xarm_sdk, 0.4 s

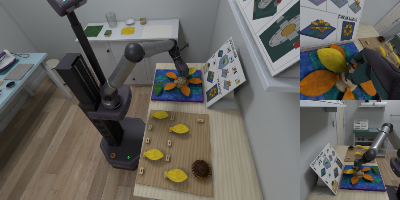R 540 244 88, 8 2 -100, 61 -79 4, 4, tips 16 33 124, 17 58 125, 7 45 63, -10 43 56, -22 42 51. Base. Camera 514 -606 883, -18 60 -78, 98 16 -11
arm.set_servo_cartesian([539.8, 244.5, 88.0, 178.0, -4.4, 37.5])
arm.set_gripper_position(36)
arm.move_thumb(15.9, 32.6, 124.1)
arm.move_index(16.6, 58.3, 125.2)
arm.move_middle(6.6, 45.1, 62.6)
arm.move_ring(-9.9, 43.5, 55.7)
arm.move_little(-21.8, 41.7, 51.0)
base.move(0.0, 0.0, 0.0)

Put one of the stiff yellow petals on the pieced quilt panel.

arm.set_servo_cartesian([539.6, 243.0, 85.2, 178.3, -4.4, 36.9])
arm.set_gripper_position(0)
arm.move_thumb(17.8, 46.7, 119.9)
arm.move_index(18.4, 45.0, 120.3)
arm.move_middle(6.6, 45.1, 62.5)
arm.move_ring(-10.1, 43.7, 55.5)
arm.move_little(-21.0, 40.9, 51.2)
base.move(-0.2, -0.2, 0.0)
